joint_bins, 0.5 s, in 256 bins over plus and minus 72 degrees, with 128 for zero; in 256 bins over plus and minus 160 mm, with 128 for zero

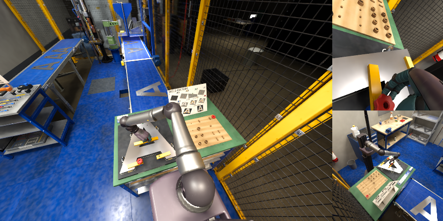R joints 4 85 61 74 108 -100 8, 497 157 91, 1 0 -100, -55 -83 -1, 33, tips 15 22 124, 23 71 125, 6 71 125, -10 43 56, -22 42 51. Torso joints 859. Base. Camera 21 132 895, 66 -20 -72, -29 -96 0

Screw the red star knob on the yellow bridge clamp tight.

151 134 138 128 158 154 204 50 128 128 128 128 128 128 128 128 128 128 128 128 128 128 128 129 128 128 128
